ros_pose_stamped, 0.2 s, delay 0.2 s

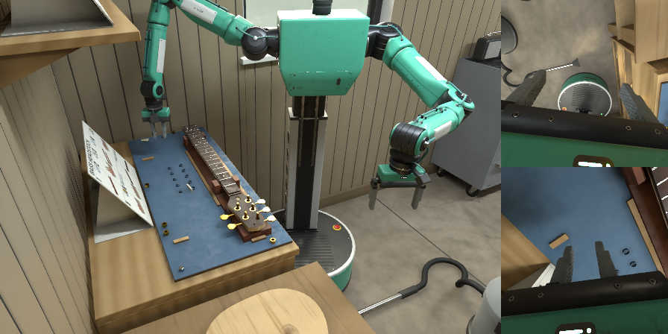R 94 -675 125, 0 1 -100, 0 100 1, 32. L 702 130 197, 0 0 -100, 0 -100 0, 110. Base. Camera 1524 -257 833, -85 -1 -52, 0 100 -2
right_pose: {position: {x: 0.0944, y: -0.6752, z: 0.1251}, orientation: {x: 0.001, y: -1.000, z: -0.004, w: 0.000}}
right_gripper: {position: 0.0319}
left_pose: {position: {x: 0.7022, y: 0.1303, z: 0.1969}, orientation: {x: -1.000, y: -0.001, z: 0.002, w: 0.000}}
left_gripper: {position: 0.1100}
base: {forward: 0.0000, left: 0.0000, turn_left: 0.000}

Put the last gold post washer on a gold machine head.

right_pose: {position: {x: -0.0209, y: -0.7003, z: 0.1248}, orientation: {x: -0.227, y: -0.974, z: -0.005, w: -0.001}}
left_pose: {position: {x: 0.7017, y: 0.1302, z: 0.1973}, orientation: {x: -1.000, y: -0.001, z: 0.001, w: 0.000}}
base: {forward: 0.0000, left: 0.0000, turn_left: 0.001}
